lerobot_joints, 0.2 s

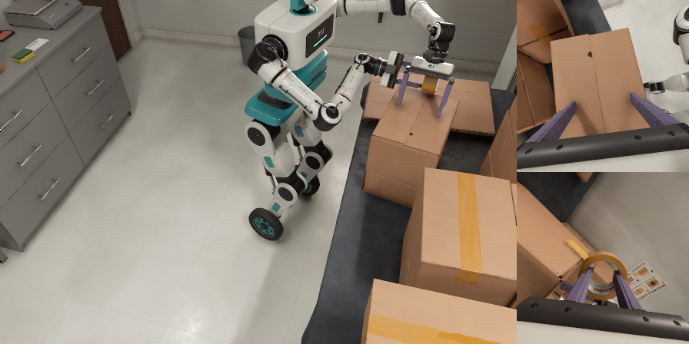R joints 58 2 -82 104 -30 -90 130, 557 92 335, 99 11 0, -6 60 80, 49. L joints 104 7 -96 55 -63 78 -39, 572 -38 297, 3 -35 -94, -100 -7 0, 128. Torso joints 355. Base. Camera 861 -1326 1248, -44 54 -71, 81 58 -6
{"right_j1.pos": 57.9, "right_j2.pos": 1.5, "right_j3.pos": -81.5, "right_j4.pos": 103.7, "right_j5.pos": -30.0, "right_j6.pos": -89.9, "right_j7.pos": 129.6, "right_grip.pos": 38, "left_j1.pos": 103.9, "left_j2.pos": 7.2, "left_j3.pos": -96.0, "left_j4.pos": 55.3, "left_j5.pos": -63.5, "left_j6.pos": 78.2, "left_j7.pos": -38.8, "left_grip.pos": 100, "t1.pos": 354.7, "forward.pos": 0.0, "left.pos": 0.0, "turn_left.pos": 0.0}

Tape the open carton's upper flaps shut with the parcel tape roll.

{"right_j1.pos": 56.8, "right_j2.pos": 4.6, "right_j3.pos": -81.1, "right_j4.pos": 105.9, "right_j5.pos": -30.8, "right_j6.pos": -89.3, "right_j7.pos": 131.4, "right_grip.pos": 63, "left_j1.pos": 103.5, "left_j2.pos": 7.2, "left_j3.pos": -96.5, "left_j4.pos": 55.6, "left_j5.pos": -64.0, "left_j6.pos": 77.7, "left_j7.pos": -38.6, "left_grip.pos": 100, "t1.pos": 355.1, "forward.pos": 0.1, "left.pos": 0.0, "turn_left.pos": 0.0}
